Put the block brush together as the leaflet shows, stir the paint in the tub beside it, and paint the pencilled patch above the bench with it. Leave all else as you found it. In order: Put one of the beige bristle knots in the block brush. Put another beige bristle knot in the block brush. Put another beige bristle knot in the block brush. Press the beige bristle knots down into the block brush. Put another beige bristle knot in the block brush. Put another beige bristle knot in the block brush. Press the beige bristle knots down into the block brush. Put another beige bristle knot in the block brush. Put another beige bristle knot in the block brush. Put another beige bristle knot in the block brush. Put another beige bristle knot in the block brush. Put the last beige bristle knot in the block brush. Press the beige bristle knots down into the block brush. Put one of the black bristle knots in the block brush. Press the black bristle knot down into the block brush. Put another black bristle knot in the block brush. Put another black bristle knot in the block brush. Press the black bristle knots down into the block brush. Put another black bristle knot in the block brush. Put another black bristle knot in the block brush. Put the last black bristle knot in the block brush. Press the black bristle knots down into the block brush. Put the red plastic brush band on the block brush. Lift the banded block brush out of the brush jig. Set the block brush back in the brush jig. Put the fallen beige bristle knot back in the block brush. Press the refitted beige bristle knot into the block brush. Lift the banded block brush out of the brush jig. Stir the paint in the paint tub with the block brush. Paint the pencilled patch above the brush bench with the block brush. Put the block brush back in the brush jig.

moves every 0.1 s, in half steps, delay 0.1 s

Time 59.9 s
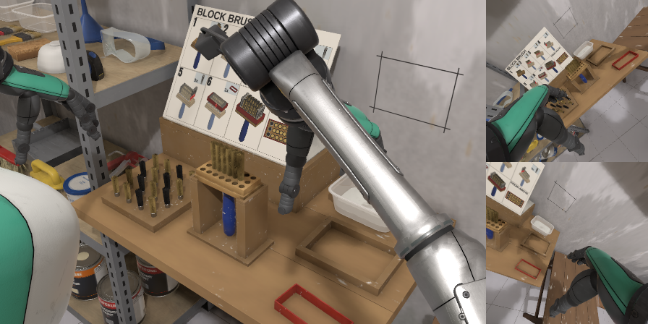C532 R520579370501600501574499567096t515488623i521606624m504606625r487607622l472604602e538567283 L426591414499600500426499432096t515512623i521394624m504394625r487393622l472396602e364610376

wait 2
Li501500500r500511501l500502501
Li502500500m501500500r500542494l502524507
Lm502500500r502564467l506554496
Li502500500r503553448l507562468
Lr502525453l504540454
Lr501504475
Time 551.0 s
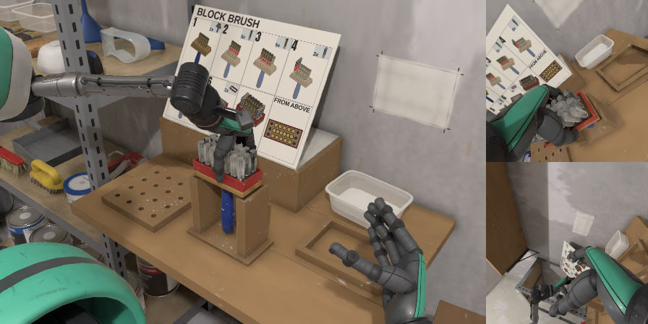C532 R538606381432454557564500577096t515488623i521606624m504606625r487607622l472603603e491645283 L492625449491600501438495422054t514488624i520418626m504418626r488418621l473422609e396583448

Lt501475495r500504500
hold
hold
hold
L500500500
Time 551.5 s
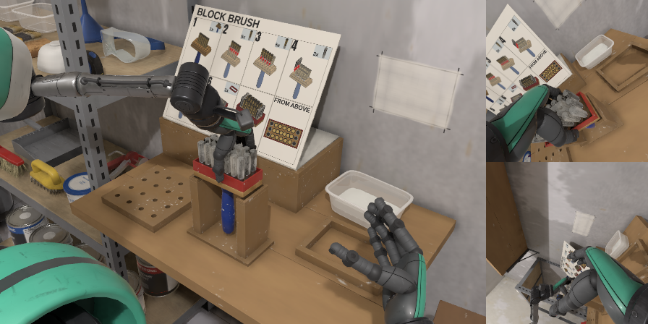C532 R538606381432454557564500577096t515488623i521606624m504606625r487607622l472603603e491645283 L492625449491600501438495422054t515488624i521418626m504418626r488418622l473422609e396583448

L500504500
L500506500t501476496i501512499
L500508498
L498508498498502498500
L498506500
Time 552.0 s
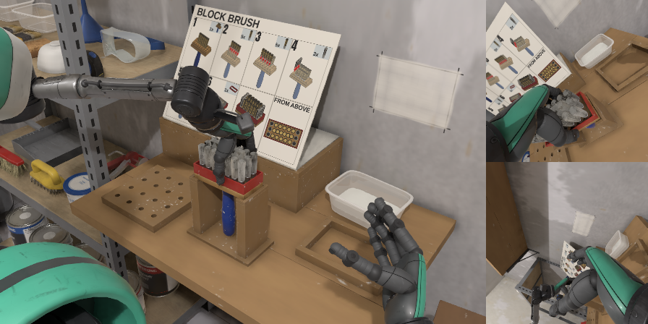C532 R538606381432454557564500577096t515488623i521606624m504606625r487607622l472603603e491645283 L492627449492600500437495422054t515488624i521418626m504418626r488418622l473422609e396583448

hold
hold
L500502500
hold
hold
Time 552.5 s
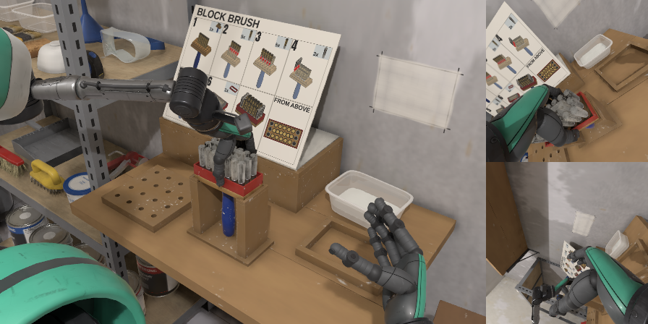C532 R538606380432454557564499577096t515488623i521606624m504606625r487607622l472603603e491645283 L492628449492600500437495423054t515488624i522418626m505418626r488418621l473422609e395584448

hold
hold
hold
hold
hold
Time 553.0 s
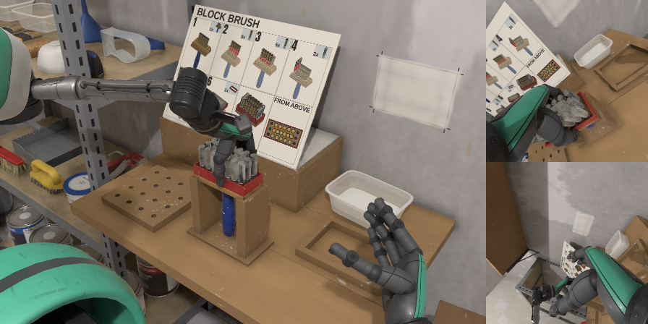C532 R538606380432454557564499577096t515488623i521606624m504606625r487607622l472603603e491645283 L492628449492600500437495423054t515488624i522418626m505418626r488418621l473422609e395584448

hold
Lt500485498i500507499m500505499r500502500
Lt500498500i500501500m500501500r500501500
Lt500501500i500499500m500499500r500499500l500499500
Lt500501500i500498500m500498500r500498500l500498500
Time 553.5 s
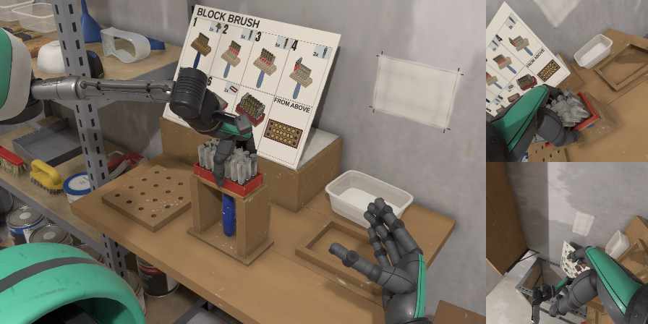C532 R538606381432454557564499577096t515488623i521606624m504606625r487607622l472603603e491645283 L492628449492600500437495423057t516490624i522418625m504418626r488418622l473422609e395584448

Lt500501500i500498500m500497500r500497500l500497500
Lt500502500i500497500m500497500r500497500l500497500
Lt500507500i500493500m500493500r500493500l500489499
Lt500512500i500488500m500489500r500488500l500485497
Lt500514500i499488500m500486500r500485500l500484496
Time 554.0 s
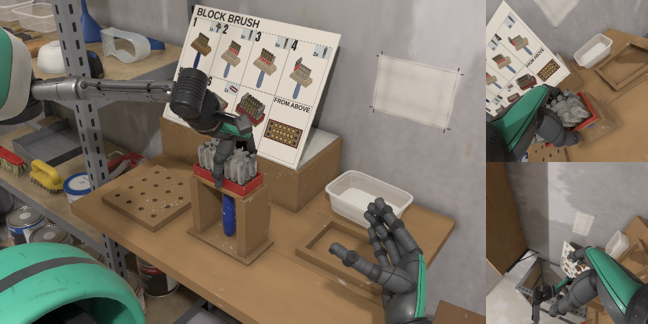C532 R538606381432454557564499577096t515488623i521606624m504606625r487607622l472603603e491645283 L492628449492600500437495423072t516497624i522410626m504410626r488410622l472410609e395584448

Li499491500m500491500r500490500
Lt499504500
hold
L500498500
L500496500
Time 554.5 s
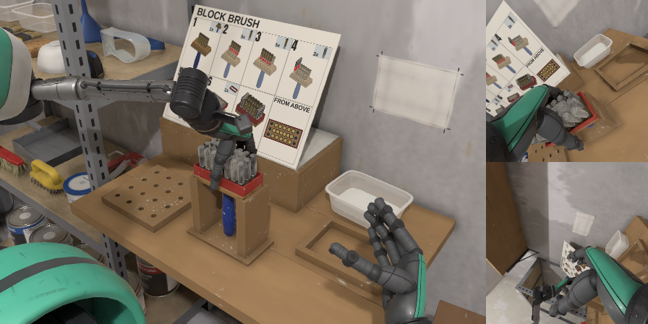C532 R538606381432454557564499577096t515488623i521606624m504606625r487607622l472603603e491645283 L492628449492600500437495423090t515506624i521401626m504401626r488400622l473402606e395584448

L500492498
L500484498
L498470498
L498450500
L498440500
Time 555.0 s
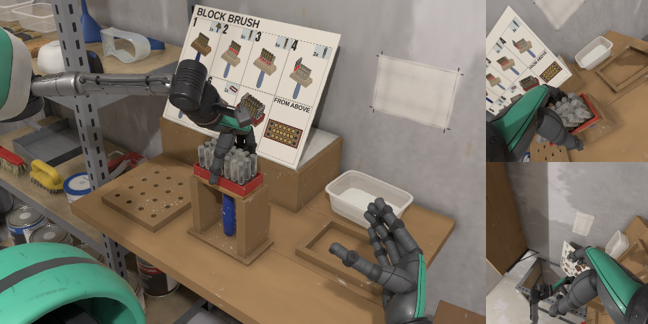C532 R538606381432454557564500577096t515488623i521606624m504606625r487607622l472603603e491645283 L492623449492600500437495423090t515506624i521401626m504401626r488400622l473402606e396583448

L500442500
L500448500e505472495
L500450498
L499448496t500505499i500495499m500494499r500495500l499494497
L496446497t500506499i500494499m500493500r500494500l499493496
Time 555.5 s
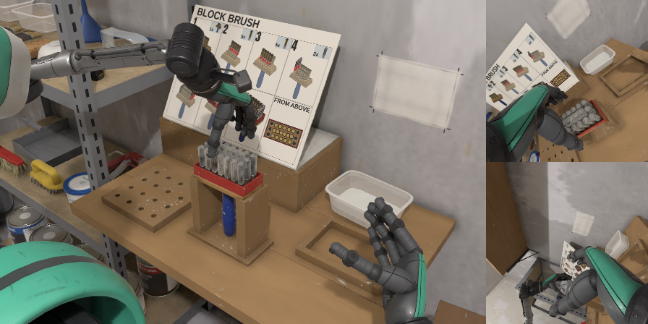C532 R538606381432454557564499577096t515488623i521606624m504606625r487607622l472603603e491645283 L492607449492600500437495423092t515507624i521399625m504400626r488399622l473401605e397575447

L490440497i500495499r500494500
L477434491m500497500
L464436485
L453440478e472470502
Re500502502 L450450474
